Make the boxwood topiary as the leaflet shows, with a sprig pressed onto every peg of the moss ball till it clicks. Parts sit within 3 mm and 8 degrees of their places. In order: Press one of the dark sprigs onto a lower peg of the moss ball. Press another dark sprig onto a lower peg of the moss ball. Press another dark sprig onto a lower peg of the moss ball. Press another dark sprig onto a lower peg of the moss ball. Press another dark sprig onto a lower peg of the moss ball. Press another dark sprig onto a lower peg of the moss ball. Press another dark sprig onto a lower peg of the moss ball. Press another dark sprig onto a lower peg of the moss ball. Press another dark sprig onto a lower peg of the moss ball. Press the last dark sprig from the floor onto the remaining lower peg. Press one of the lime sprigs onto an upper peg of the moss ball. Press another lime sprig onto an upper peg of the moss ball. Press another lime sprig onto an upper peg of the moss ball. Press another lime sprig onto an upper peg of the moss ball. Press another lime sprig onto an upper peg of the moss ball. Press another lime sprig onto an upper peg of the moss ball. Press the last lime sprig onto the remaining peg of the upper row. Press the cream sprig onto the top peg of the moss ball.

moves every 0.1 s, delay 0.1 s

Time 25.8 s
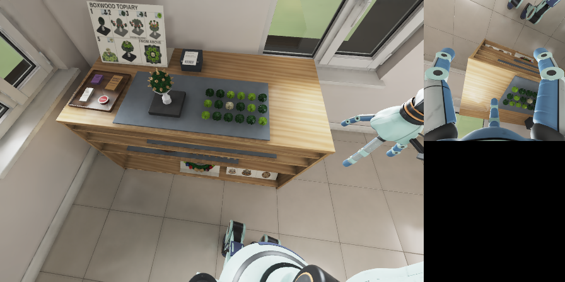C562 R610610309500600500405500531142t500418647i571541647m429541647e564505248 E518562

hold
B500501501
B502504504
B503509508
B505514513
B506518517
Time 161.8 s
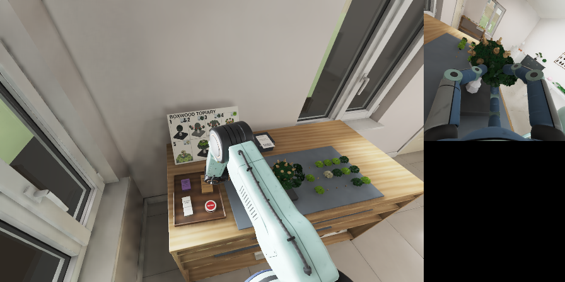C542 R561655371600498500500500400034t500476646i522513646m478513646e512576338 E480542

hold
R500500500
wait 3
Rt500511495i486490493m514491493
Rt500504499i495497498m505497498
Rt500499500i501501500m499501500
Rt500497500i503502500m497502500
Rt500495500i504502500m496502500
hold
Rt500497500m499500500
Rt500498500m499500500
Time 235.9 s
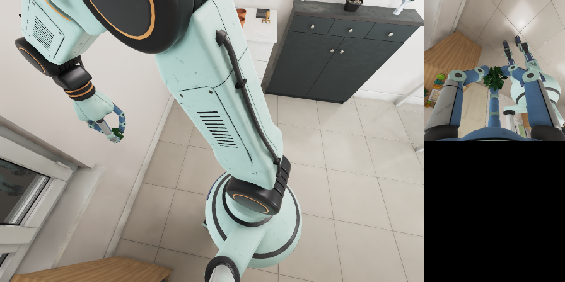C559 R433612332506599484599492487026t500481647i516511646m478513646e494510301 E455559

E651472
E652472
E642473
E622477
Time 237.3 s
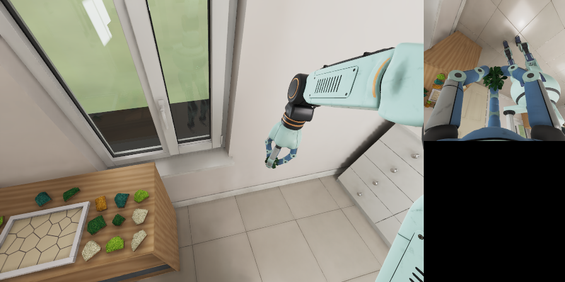C548 R551616336489599487538492408026t500481647i516511646m478513646e555514268 E515548

B494500503
B490500506
B485500510
B479500513
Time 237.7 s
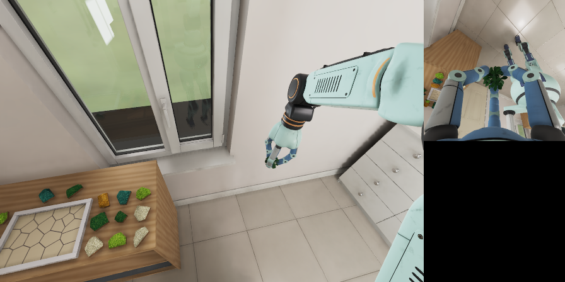C548 R551616336489599487538492408026t500481647i516511646m478513646e554514267 E515548

B474500515
B470501518
B466501521
B462500523
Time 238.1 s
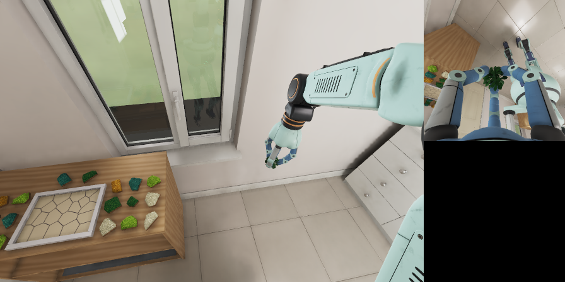C548 R551616336489599487538492408026t500481647i516511646m478513646e554514267 E515548

B458499525
B454499528
B450500531
B446500533
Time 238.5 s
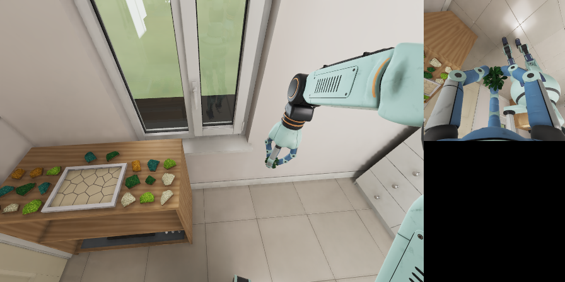C548 R551616336489599487538492408026t500481647i516511646m478513646e554514268 E515548

B443500535
B440499536
B436499539
B434499540
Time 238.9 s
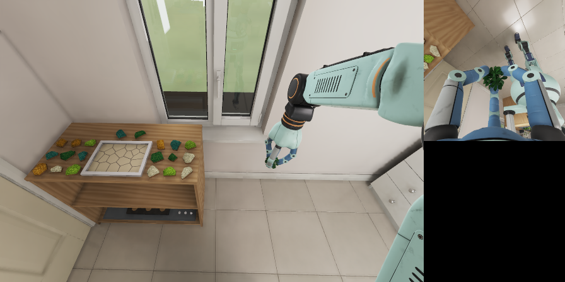C548 R551616336489599487538492408026t500481647i516511646m478513646e554514267 E515548

B432499541
B431499542
B428499544
B427498545
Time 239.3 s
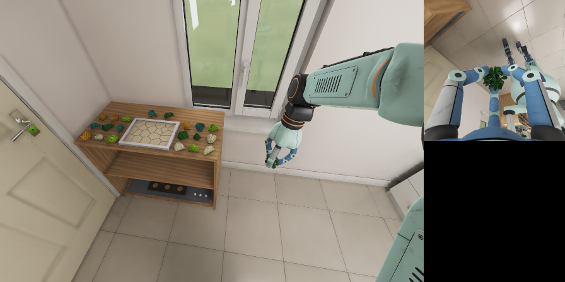C548 R551616336489599487538492408026t500481647i516511646m478512646e555514267 E515548

B425498545
B426498545
B426499545
B425499546
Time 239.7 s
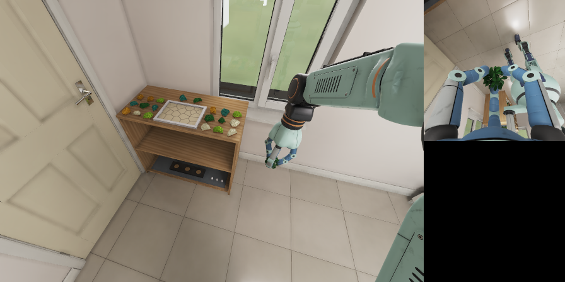C548 R551615337489599487538492408026t500481647i516511646m478512646e555514268 E515548

B424499546
B425498546
B426498545
B428499543
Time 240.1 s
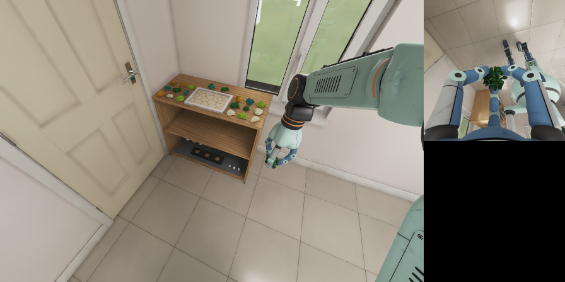C548 R551615337489599487538492408026t500481647i516511646m478512646e555514268 E515548

B430499542
B432499542
B432499542
B435499539
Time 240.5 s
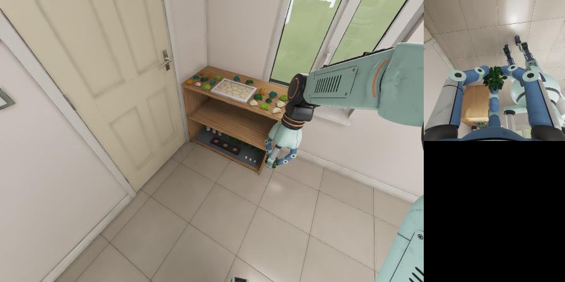C548 R551616337489599487538492408026t500481647i516511646m478512646e555514268 E515548

B438499538
B441499536
B445499534
B447500532
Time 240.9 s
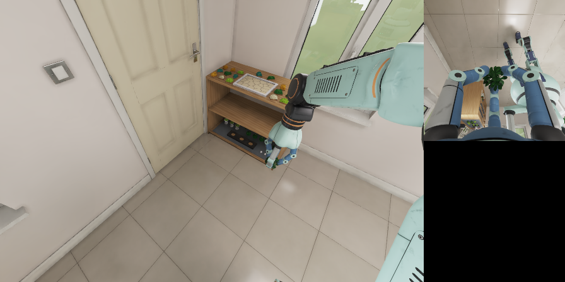C548 R551616337489599487538492408026t500481647i516511646m478512646e555514268 E515548

B451500530
B454500528
B458500525
B462500523
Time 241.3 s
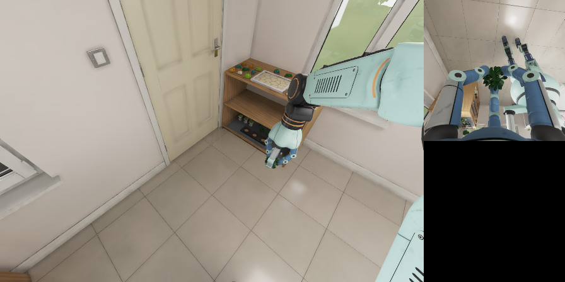C548 R551615337489599487538492408026t500481647i516511646m478512646e555514268 E515548

B467500520
B472500517
B476500515
B480500512
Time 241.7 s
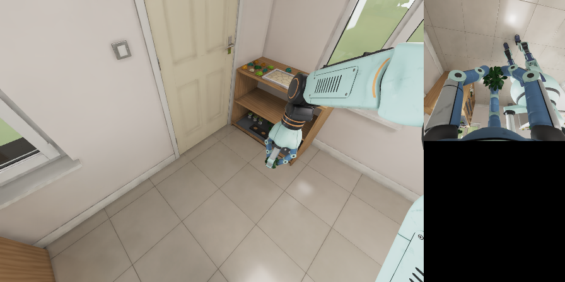C548 R551615337489599487538492408026t500481647i516511646m478512646e555514268 E515548

B485500509
B491501506
B496501503
hold
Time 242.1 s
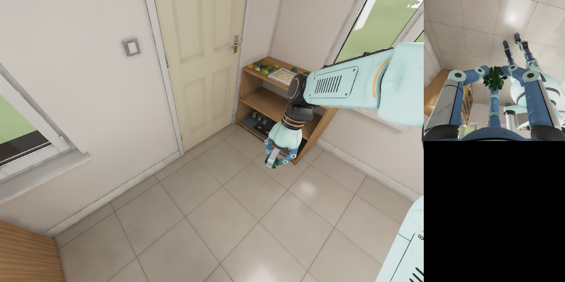C548 R551615337489599487538492408026t500481647i516511646m478512646e555514268 E515548

B499501500
B499502501
B499503502
B498505502
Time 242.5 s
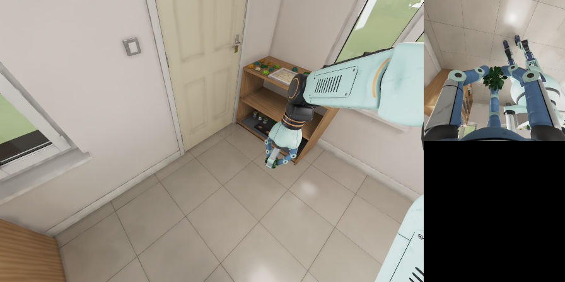C548 R551616337489599487538492408026t500481647i516511646m478512646e555514268 E515548

B498506502
B498507503
B497508504
B497509504
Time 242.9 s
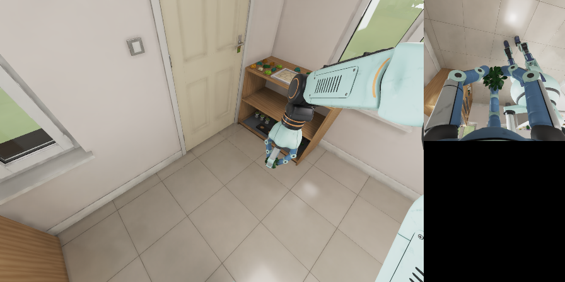C548 R551616336489599487538492408026t500481647i516511646m478512646e554514268 E515548

B497510504
B496512505
B496513506
B496514506
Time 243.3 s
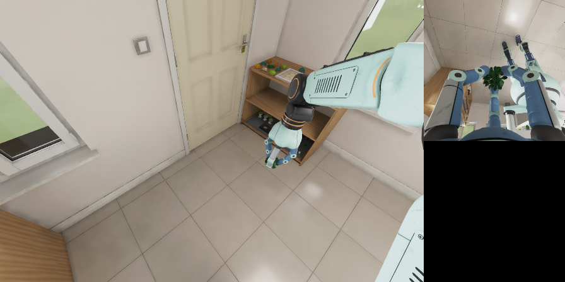C548 R551616336489599487538492408026t500481647i516511646m478512646e554514268 E515548

B495515506
B495516507
B495517508
B494518508
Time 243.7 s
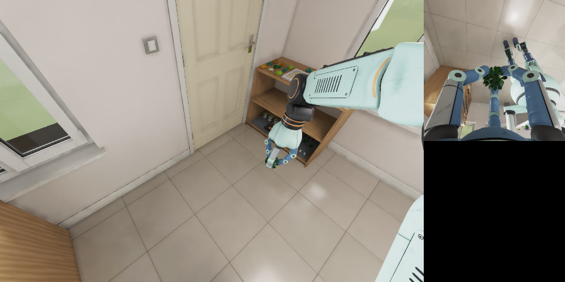C548 R551616337489599487538492408026t500481647i516511646m478512646e554514268 E515548

B494519508
B494521509
B494521509
B493522509
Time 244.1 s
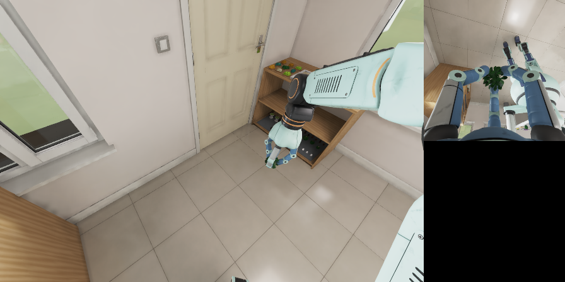C548 R551616336489599487538492408026t500481647i516511646m478512646e555514268 E515548

B492523510
B492524511
B492525511
B492526511
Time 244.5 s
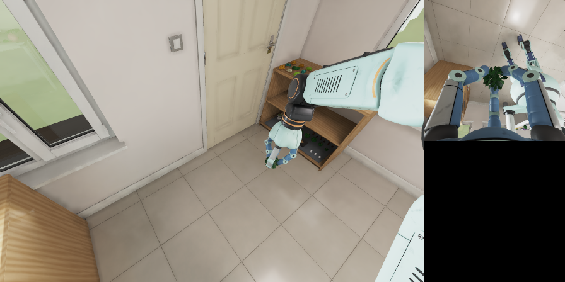C548 R551616336489599487538492408026t500481647i516511646m478512646e555514268 E515548

B492527511
B491528512
B491529513
B491529513
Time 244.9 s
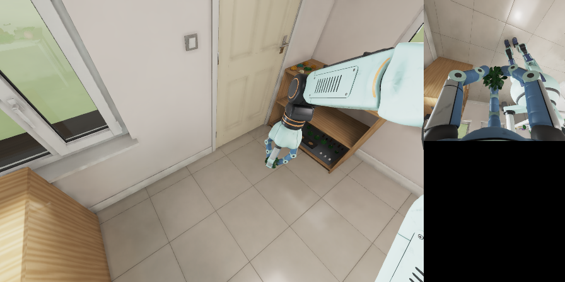C548 R551616336489599487538492408026t500481647i516511646m478512646e555514268 E515548

B490530513
B490531513
B490533514
B490533514
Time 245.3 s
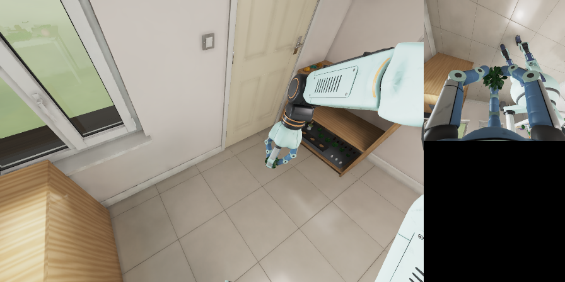C548 R551616337489599487538492408026t500481647i516511646m478512646e554514268 E515548

B489533514
B489534515
B489535515
B489535515
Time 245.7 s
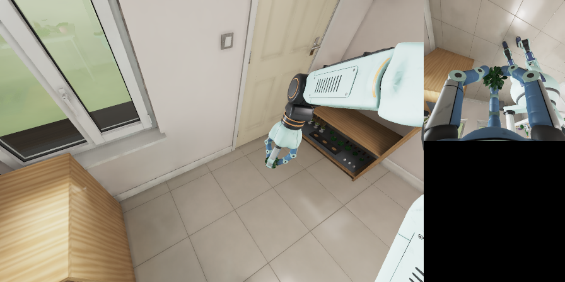C548 R551616337489599487538492408026t500481647i516511646m478512646e554514268 E515548

B489536515
B488536516
B488537517
B488537516
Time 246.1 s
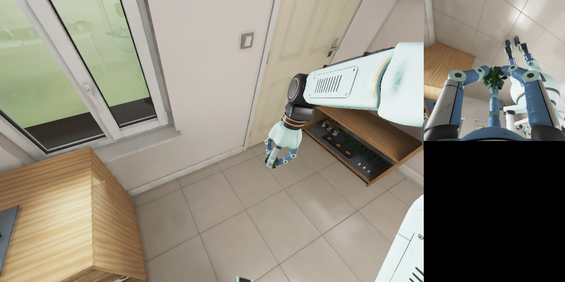C548 R551616336489599487538492408026t500481647i516511646m478512646e555514268 E515548

B488538516
B487539517
B487539517
B487540517
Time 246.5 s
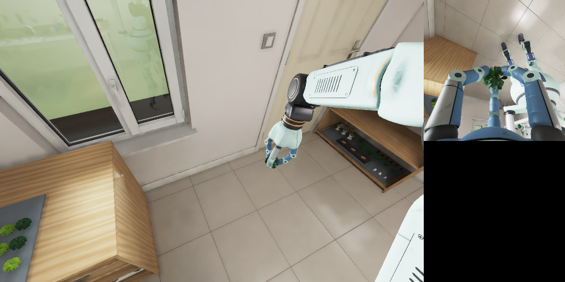C548 R551616336489599487538492408026t500481647i516511646m478512646e555514268 E515548

B488540517
B488540517
B487540517
B487541518
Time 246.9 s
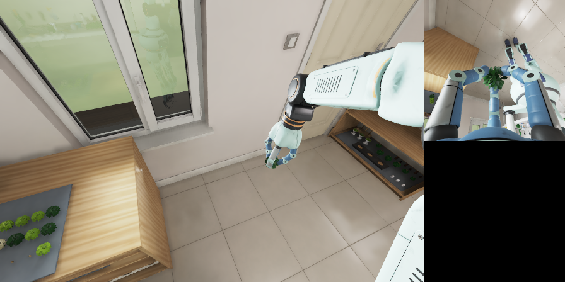C548 R551616336489599487538492408026t500481647i516511646m478512646e554514267 E515548

B487541518
B486541518
B486541518
B487541518
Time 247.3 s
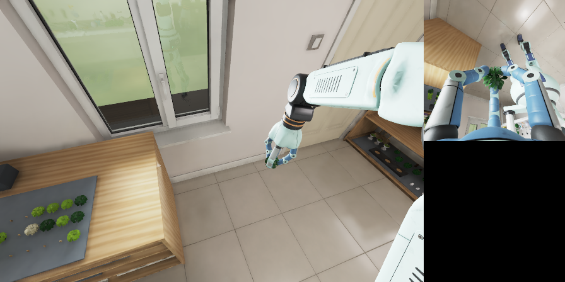C548 R551616336489599487538492408026t500481647i516511646m478512646e555514268 E515548

Rt499510496i498497499 B487541518
B487542518
B487542518
B487542518
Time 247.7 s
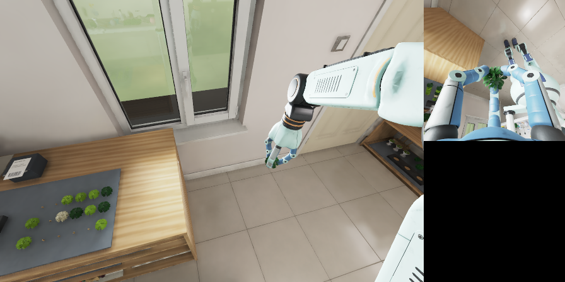C548 R551616336489599487538492408026t500481647i517510646m478512646e555514268 E515548

B486542518
B486541518
B486541518
B487541518
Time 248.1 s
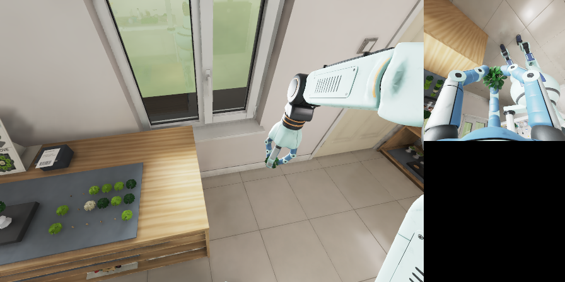C548 R551616336489599487538492408026t500481647i517510646m478512646e554514268 E515548

B487541517
B487541517
B487540517
B487540518
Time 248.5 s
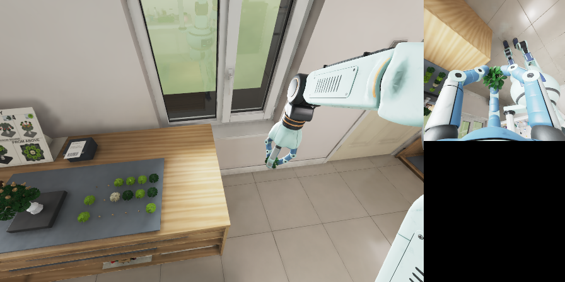C548 R551616336489599487538492408026t500481647i517510646m478512646e554514268 E515548

B488540517
B488540517
Rt499510495i497499498m511488494 B487539517
B487539517
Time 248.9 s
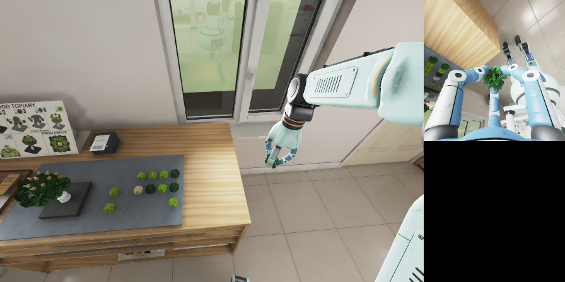C548 R551616336489599487538492408026t500481647i517510645m478512646e555514267 E515548

B488538517
B488538517
B488538516
B488538516
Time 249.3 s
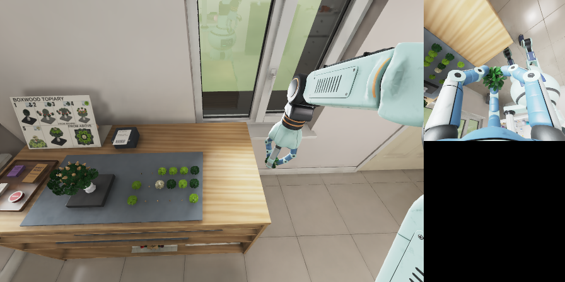C548 R551616336489599487538492408026t500481646i516510645m478512646e555514268 E515548

B488538516
B488537516
B488535515
B489535515
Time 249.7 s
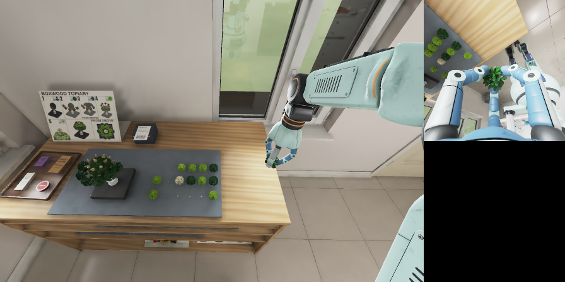C548 R551616336489599487538492408026t500481646i516510645m478512646e555514268 E515548

B489534515
B489533515
B490533514
B490532514
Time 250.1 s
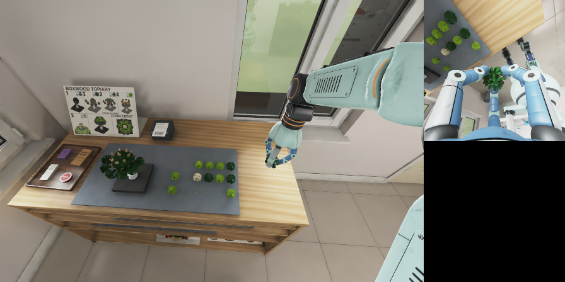C548 R551616337489599487538492408026t500481646i516510645m478512646e555514268 E515548

B490532514
B490530513
B491530512
B491529512
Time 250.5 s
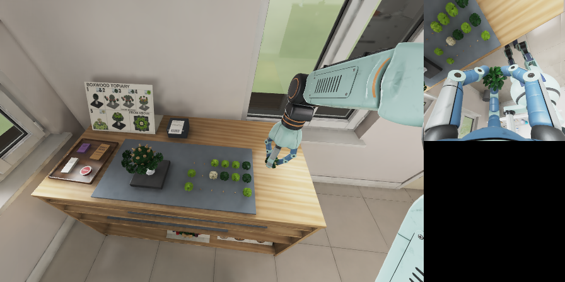C548 R551616337489599487538492408026t500481646i516510645m478512646e555514268 E515548

B491528512
Rt499510496i498498500 B491527512
B492527512
B492525511
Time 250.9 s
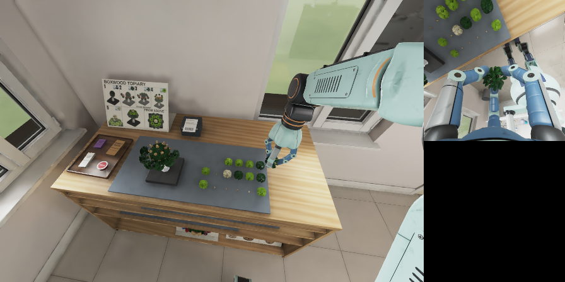C548 R551616337489599487538492408026t500481646i517510645m478512646e555514268 E515548

B492524510
B493523510
B493523510
B493522510
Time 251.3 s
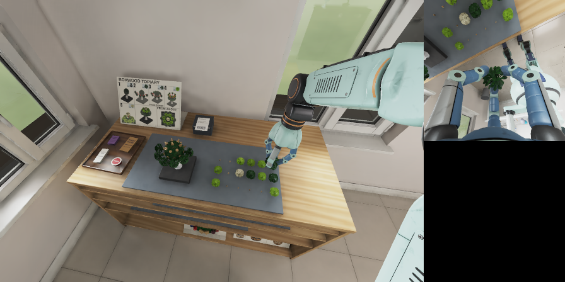C548 R551616336489599487538492408026t500481646i517510646m478512646e554514268 E515548

B493521509
B494520508
B495518508
B495517508
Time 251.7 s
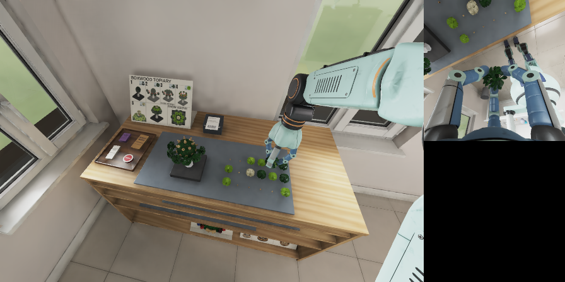C548 R551616337489599487538492408026t500481646i517510646m478512646e555514268 E515548

B495517507
B495516506
B495514506
B496513506
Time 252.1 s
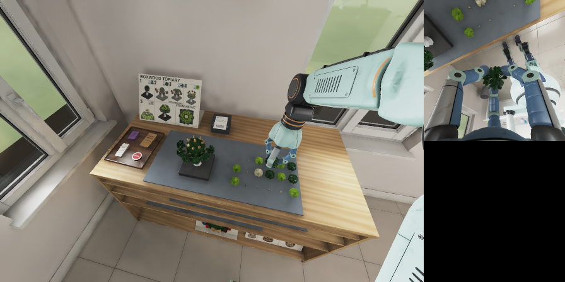C548 R551616336489599487538492408026t500481646i517510646m478512646e555514268 E515548

B496512505
B497511505
B497510504
B497509504
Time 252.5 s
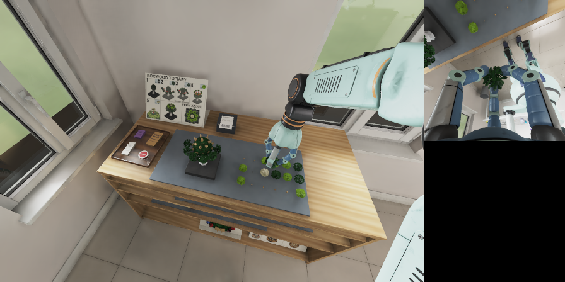C548 R551616336489599487538492408026t500481646i517510646m478512646e555514268 E515548

B497507503
B498506503
B499505502
B499504502
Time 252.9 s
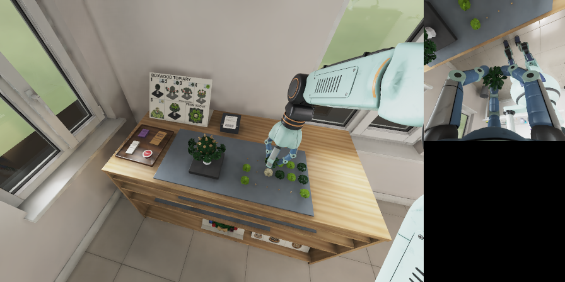C548 R551616337489599487538492408026t500481646i517510646m478512646e555514268 E515548

B499503501
hold
hold
hold
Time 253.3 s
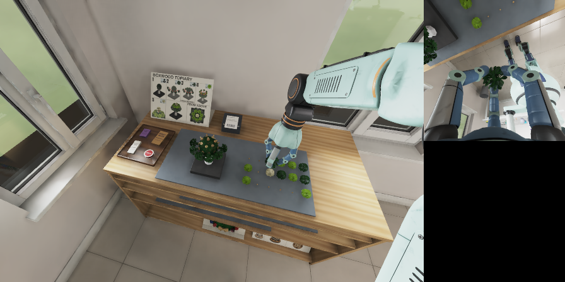C548 R551616336489599487538492408026t500481646i517510646m478512646e555514268 E515548

hold
hold
hold
B503503500
B511509500
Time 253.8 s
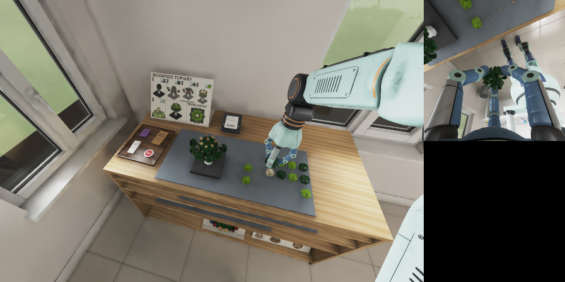C548 R551616337489599487538492408026t500481646i517510646m478512646e554514268 E515548

B521517500
B529524500
B534528500
B537530500
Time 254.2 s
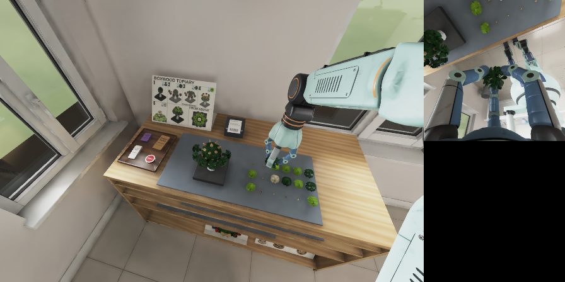C548 R551616336489599487538492408026t500481646i517510646m478512646e555513267 E515548

B538531500
B535529499
B530525499
B522518500
